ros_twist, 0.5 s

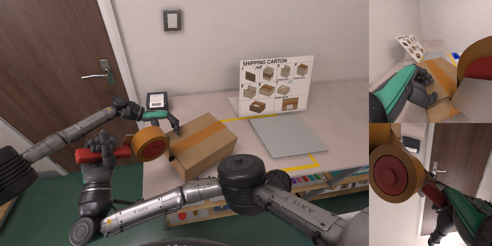R 357 187 1131, 66 -24 71, 71 52 -48, 40, tips -12 -14 116, 21 41 65, 6 40 65, -10 35 62, -20 33 61. L 482 52 954, -36 -48 -80, -48 83 -28, 26, tips 16 -27 124, 21 -68 125, 4 -68 126, -12 -69 121, -28 -71 109. Base. Head 0 45. Camera 90 0 1430, 69 0 -72, 0 -100 0

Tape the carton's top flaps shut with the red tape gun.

right_twist: {linear: {x: 0.006, y: -0.008, z: -0.022}, angular: {x: 0.00, y: 0.00, z: 0.00}}
right_gripper: {position: 0.042}
right_thumb: {thumb_x: 0.000, thumb_y: 0.000, thumb_z: 0.000}
right_index: {index_x: 0.000, index_y: 0.000, index_z: 0.000}
right_middle: {middle_x: 0.000, middle_y: 0.000, middle_z: 0.000}
right_ring: {ring_x: 0.000, ring_y: 0.000, ring_z: 0.000}
right_little: {little_x: 0.000, little_y: 0.000, little_z: 0.000}
left_twist: {linear: {x: 0.001, y: -0.001, z: 0.000}, angular: {x: 0.00, y: 0.00, z: 0.00}}
left_gripper: {position: 0.040}
left_thumb: {thumb_x: 0.000, thumb_y: 0.000, thumb_z: 0.000}
left_index: {index_x: 0.000, index_y: 0.000, index_z: 0.000}
left_middle: {middle_x: 0.000, middle_y: 0.000, middle_z: 0.000}
left_ring: {ring_x: 0.000, ring_y: 0.000, ring_z: 0.000}
left_little: {little_x: 0.000, little_y: 0.000, little_z: 0.000}
cmd_vel: {linear: {x: 0.000, y: 0.000}, angular: {z: 0.000}}
head: {pan: 0.00, tilt: 0.00}
